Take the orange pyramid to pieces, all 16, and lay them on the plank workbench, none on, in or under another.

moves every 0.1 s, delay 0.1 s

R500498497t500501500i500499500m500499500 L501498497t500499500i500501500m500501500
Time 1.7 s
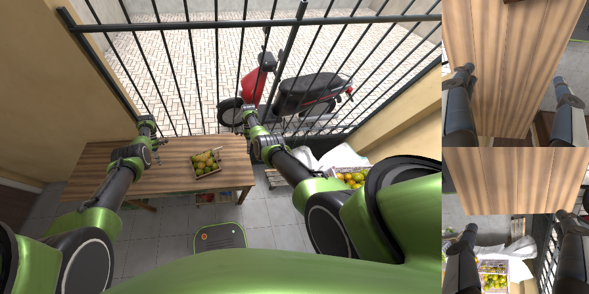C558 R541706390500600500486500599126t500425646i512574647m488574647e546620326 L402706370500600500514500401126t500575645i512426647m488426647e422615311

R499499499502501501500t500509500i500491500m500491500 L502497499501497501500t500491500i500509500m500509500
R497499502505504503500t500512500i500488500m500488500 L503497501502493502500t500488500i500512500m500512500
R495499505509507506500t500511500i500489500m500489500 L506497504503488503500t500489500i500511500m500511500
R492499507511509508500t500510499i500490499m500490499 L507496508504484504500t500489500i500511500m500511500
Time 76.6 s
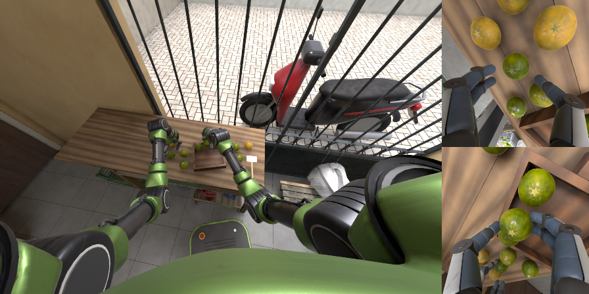C558 R482687383482596522561528426046t500468645i512532647m488532646e539651280 L429691369477595479569531565064t500541645i512460647m488460646e438644283

R547479519500488500500 L554474516500514500500
R556492523500486500500 L557476517500514500500
R560502524500484500500 L559478518500514500500
R561506525500484500500 L559482517500514499500
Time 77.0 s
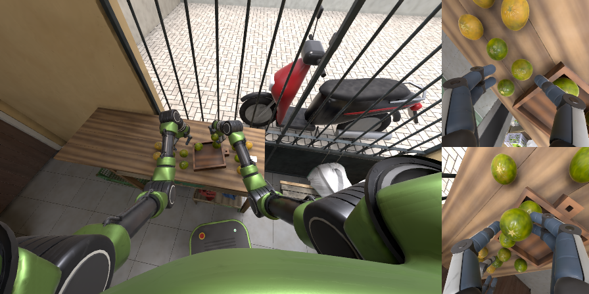C558 R498684390479596518572528436046t500468645i512532647m488532646e543650285 L447684375474595483578531554064t500541645i512460647m488460646e444641289

R559510524500485500500 L555493515500512499500
R556512523500487500500 L549505512500510499500
R548516518500490500500 L537515509
R539518515500493500500 L526519506
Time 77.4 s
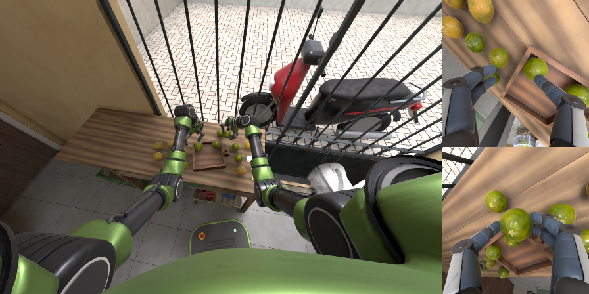C558 R514688397477596515579528446046t500468645i512532647m488532646e549647292 L460684378473595485584531545064t500541645i512460647m488460646e450637293

R529519510 L516519503
R520517507 L510516502
R512511504 L505510501
hold
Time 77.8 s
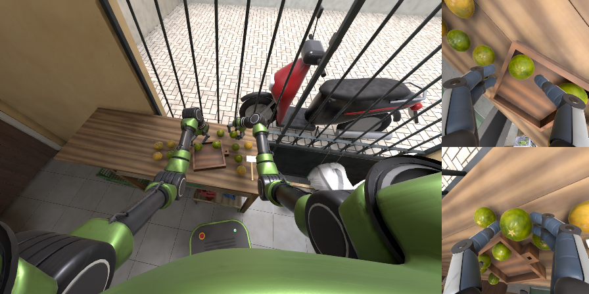C558 R522694400476596514581528449046t500468645i512532647m488532646e551646296 L465690380473595485584531545064t500541645i512460647m488460646e452636294

hold
hold
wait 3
R498499498
hold
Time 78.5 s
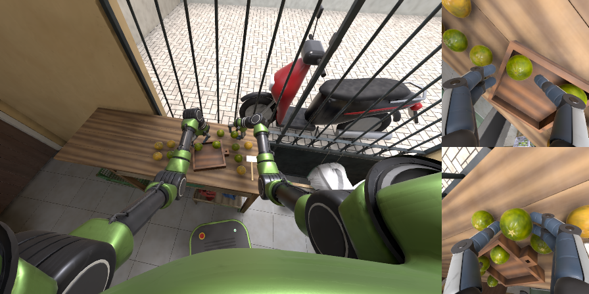C558 R522694400476596515581528448046t500468645i512532647m488532646e552646296 L465690380473595485584531545064t500541645i512460647m488460646e452636294

hold
hold
hold
R499505500 L499507498
R499512501 L498515498
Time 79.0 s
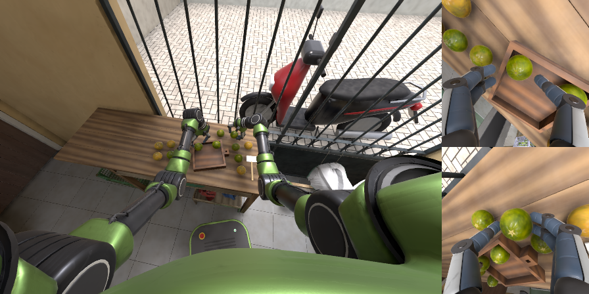C558 R522695400476596515581528448046t500468645i512532647m488532646e551646296 L465691380473595485584531545064t500541645i512460647m488460646e452636294

R499517501 L497520498500501500500
R499518500 L497520498
R499516500 L498518499
R500513500501500500500 L499515499
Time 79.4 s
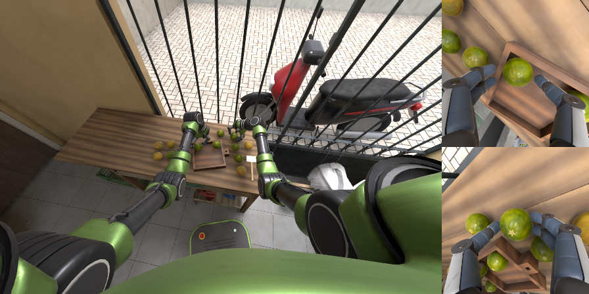C558 R522700400476596514581528448046t500468645i512532647m488532646e551645297 L464697380473595485584531544064t500541645i512460647m488460646e452636294

R500508499 L499509499
hold
hold
hold
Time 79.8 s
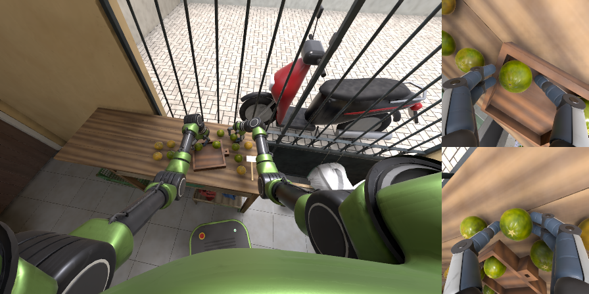C558 R522703400476596515581528449046t500468645i512532647m488532646e551645297 L464700380473595486584531544064t500541645i512460647m488460646e452636294

hold
Rt500504499i500496499m500497499 Lt500492500i500508500m500508500
Rt500501500i500499500m500499500 Lt500488500i500512500m500512500
Rt500498500i500502500m500502500 Lt500488500i500512500m500512500
Rt500497500i500503500m500503500 Lt500496500
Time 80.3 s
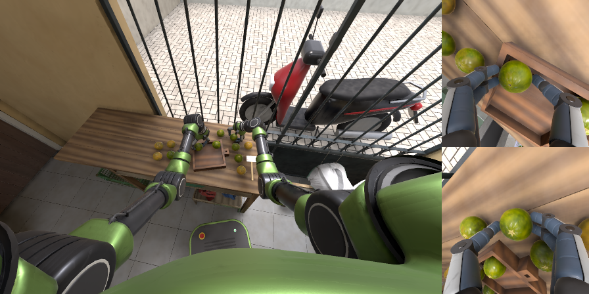C558 R522703400476596515581528449049t500467645i512533647m488533646e551645297 L464700380473595486584531544048t500533645i512468647m488468647e452636294

Rt500496500i500504500m500504500 Li500500499m500500499
Rt500492500i500507500m500508500 Lt500495499i500503499m500502499
Rm500506500 Lt500492498i500504499m500504499
Li500505499
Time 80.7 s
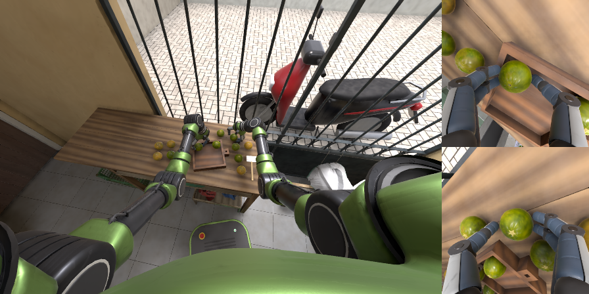C558 R522703400476596515581528449063t500459645i512540647m488540646e551645297 L464700380473595486584531544047t500533645i512468646m488468646e452636294

Lt500491498i500507499m500507499
hold
R499493499 L500496499t500492499i500508499
R500483499 L500491499
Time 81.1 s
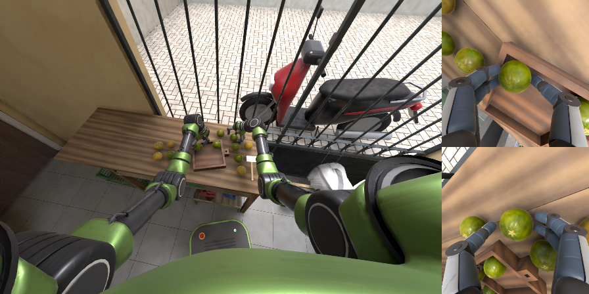C558 R522702401476596515581528449065t500458645i512540647m488540646e551645297 L464699380473595486584531544046t500532645i512468647m488468646e452636294

R499470498500499499500 L500485500i500507499
R497457497499498498500 L499480500
R490455494498496494500 L495477501500498501500
R481462491496494490500 L490475503500496501500
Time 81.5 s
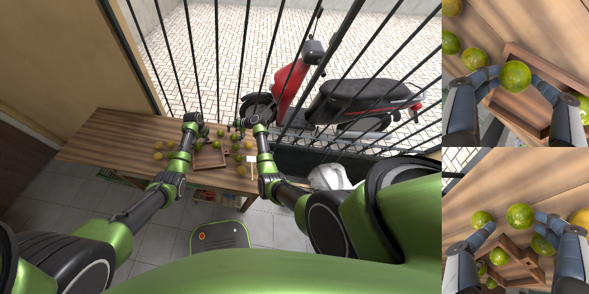C558 R520690400479597514583525451065t500458645i512541647m488540646e551645297 L464694380473595485584531545046t500532645i512468647m488469646e451636294

R473475487494491485500 L483480506500493500500
R468487484493490483500 L476487509500490500500
R467494483492489481500 L471495509500487500500
R467499483492489481500 L469499509500486500500
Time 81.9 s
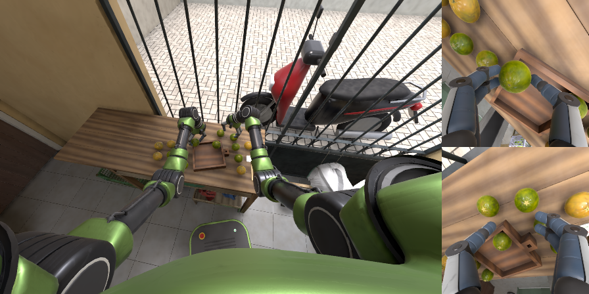C558 R511686395497600505591505459065t500458645i512541647m488540646e545643300 L456690383474595482578531554046t500532645i512468647m488469646e449634296

R468500484492489481500 L469501509500486500500
R469501483492489481500 L470503509500486500500
R469502483493489482500 L472504509500488500500
R470502483493490484500 L474504509501489500500
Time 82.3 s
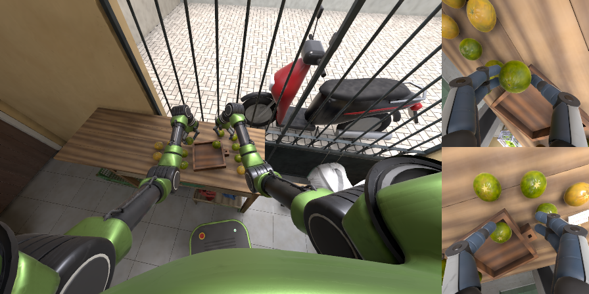C558 R503686390515599498594485469065t500458645i512541647m488540646e537639304 L448691386477595479570531564046t500532645i512468647m488469646e445632299

R471504484494491486500 L477505508501492500500
R474506485496494489500 L480506506501493501500
R478508486497496493500 L483506505
R483508488499498496500 L487506504
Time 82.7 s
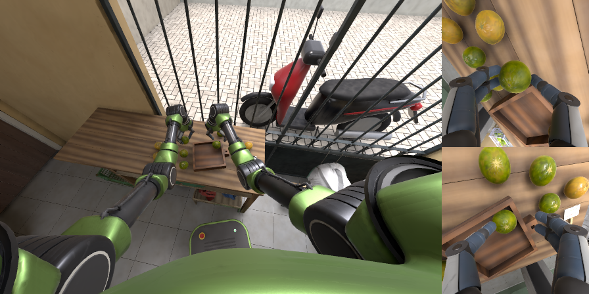C558 R494689385529595494593470479065t500458645i512541647m488540646e530636305 L441693388479595477564531570046t500532645i512468647m488469646e443630302

R488507492 L491505502500499500500
hold
hold
hold
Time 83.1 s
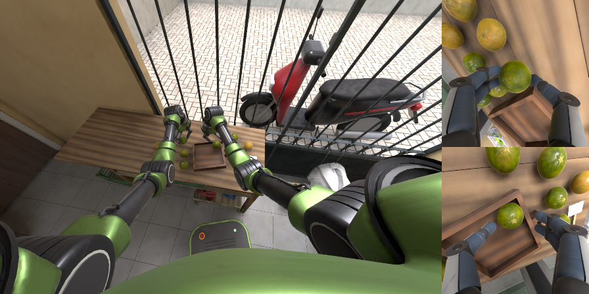C558 R492690384530595494593469479065t500458645i512541647m488540646e528636305 L439695389479595477564531570046t500532645i512468647m488469646e442629303

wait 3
R501499499 L501499499
R502499499
L502499499
hold
hold
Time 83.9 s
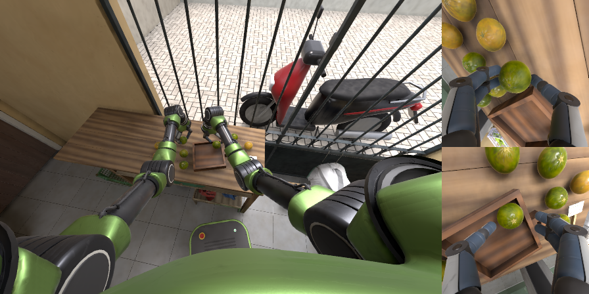C558 R492690384530595494593469479065t500458645i512541647m488540646e528636305 L439695389479595477564531570046t500532645i512468647m488469646e442629303

hold
R501507499 L500505499
R502515499 L499512499
R502521499500499500500 L499516499
R502521500 L499517499
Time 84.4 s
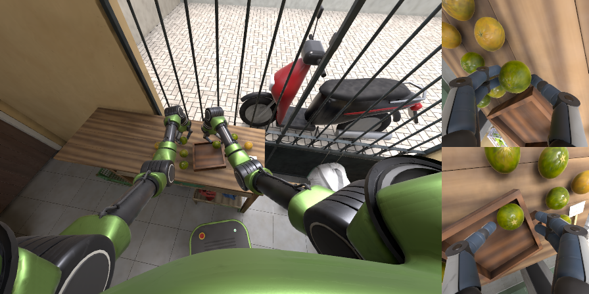C558 R492693384530595494593469479065t500458645i512541647m488540646e528637305 L439697389479595477564531570046t500532645i512468647m488469646e442629303

R502519499 L499515499
R502515499 L499513499
R501510499 L500508499
R501505499
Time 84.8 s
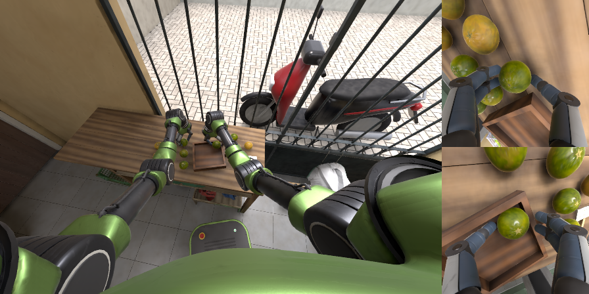C558 R493699384530595494593469480065t500458645i512541647m488540646e529637305 L439702389479595477564531570046t500532645i512468647m488469646e442627304

hold
hold
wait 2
Rt500509500i500492500m500492500 Lt500496499i500504499m500503499
Rt500512500i500488500m500488500 Lt500501500i500501500m500501500
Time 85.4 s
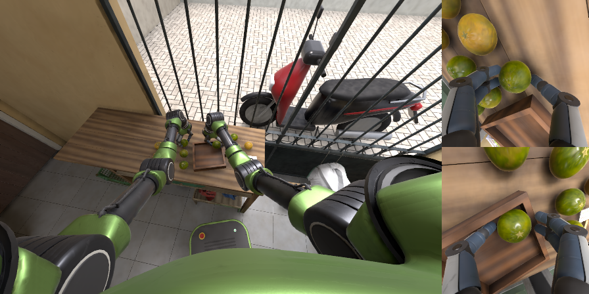C558 R493700384530595494593469480062t500460645i512539647m488539646e529637305 L439703389479595477564531570046t500532645i512468647m488468646e442627304

Rt500512500i500488500m500488500 Lt500502500i500498500m500498500
Rt500501500m500493500 Lt500503500i500497500m500497500
Rt500503499i500500499m500499499 Lt500503500i500496500m500496500
Rt500506498i500498499m500497499 Lt500507500i500493500m500493500
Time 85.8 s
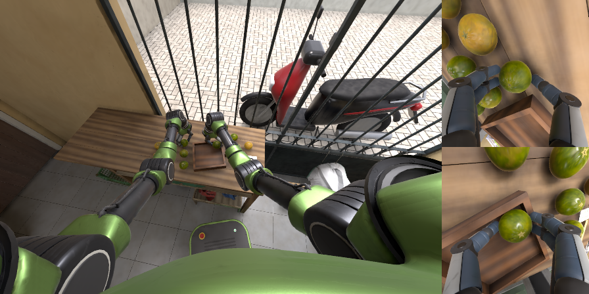C558 R493700384530595494593469480049t500465646i512531647m488532647e529637305 L439703389479595477564531570051t500535645i512466647m488466646e442627304

Rt500510498i500497499m500496499
Rt500508498m500495499
Rt500509499i500494499m500493499
Rm500492499
